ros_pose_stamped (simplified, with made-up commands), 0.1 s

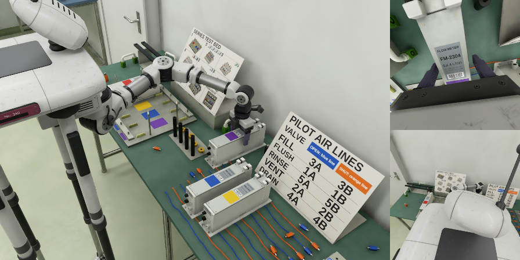R 785 -188 90, 0 1 -100, -2 -100 -1, 80. Base. Camera -15 -1045 1082, 42 64 -64, 84 -55 1
pose: {position: {x: 0.7846, y: -0.1875, z: 0.0896}, orientation: {x: -1.000, y: 0.012, z: 0.000, w: 0.004}}
gripper: {position: 0.0799}
base: {forward: 0.0000, left: 0.0000, turn_left: 0.000}

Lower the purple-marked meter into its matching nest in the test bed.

pose: {position: {x: 0.7846, y: -0.1875, z: 0.0890}, orientation: {x: -1.000, y: 0.012, z: 0.000, w: 0.004}}
gripper: {position: 0.0399}
base: {forward: -0.0001, left: 0.0002, turn_left: 0.000}
